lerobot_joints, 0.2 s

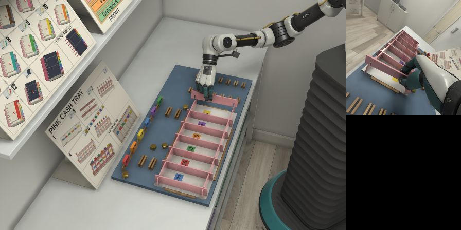R joints 12 36 94 69 -73 -42, 480 -325 95, 6 15 -99, 71 69 14, 0, tips 15 38 124, 23 52 124, 7 52 125, -10 43 56, -22 42 51. Torso joints 457. Base. Camera 1199 756 1261, -32 -64 -70, -88 47 -2
{"j1.pos": 11.8, "j2.pos": 35.8, "j3.pos": 93.6, "j4.pos": 68.6, "j5.pos": -72.6, "j6.pos": -41.9, "grip.pos": 0, "thumb_x.pos": 14.6, "thumb_y.pos": 37.9, "thumb_z.pos": 123.5, "index_x.pos": 22.7, "index_y.pos": 52.1, "index_z.pos": 123.9, "middle_x.pos": 6.9, "middle_y.pos": 52.3, "middle_z.pos": 124.7, "ring_x.pos": -10.4, "ring_y.pos": 43.0, "ring_z.pos": 56.2, "little_x.pos": -22.0, "little_y.pos": 41.9, "little_z.pos": 50.9, "t1.pos": 457.1, "forward.pos": 0.0, "left.pos": 0.0, "turn_left.pos": 0.0}

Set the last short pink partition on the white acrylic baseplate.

{"j1.pos": 12.0, "j2.pos": 35.4, "j3.pos": 93.0, "j4.pos": 68.5, "j5.pos": -72.6, "j6.pos": -42.6, "grip.pos": 0, "thumb_x.pos": 15.9, "thumb_y.pos": 51.1, "thumb_z.pos": 118.6, "index_x.pos": 21.7, "index_y.pos": 47.0, "index_z.pos": 121.8, "middle_x.pos": 6.0, "middle_y.pos": 46.0, "middle_z.pos": 121.3, "ring_x.pos": -10.7, "ring_y.pos": 42.6, "ring_z.pos": 55.9, "little_x.pos": -21.4, "little_y.pos": 41.4, "little_z.pos": 51.0, "t1.pos": 457.1, "forward.pos": 0.0, "left.pos": 0.0, "turn_left.pos": 0.0}
